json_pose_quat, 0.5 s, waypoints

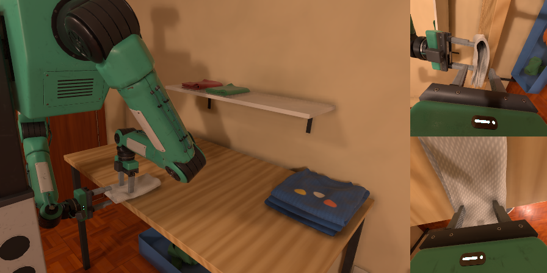R 295 94 28, -8 0 -100, -4 -100 1, 66. L 220 101 11, 100 0 -4, -4 0 -100, 51. Base. Camera -214 -808 584, 69 65 -32, 69 -72 4
{"right": {"position": [0.295, 0.094, 0.028], "rotation": [0.003, 0.999, -0.019, -0.038], "gripper": 0.066}, "left": {"position": [0.220, 0.101, 0.011], "rotation": [0.490, -0.509, 0.511, -0.489], "gripper": 0.051}, "base": [0.000, 0.000, 0.000]}

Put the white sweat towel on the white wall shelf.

{"right": {"position": [0.295, 0.094, 0.026], "rotation": [0.003, 0.999, -0.019, -0.039]}, "left": {"position": [0.242, 0.102, 0.010], "rotation": [0.490, -0.510, 0.512, -0.488]}}
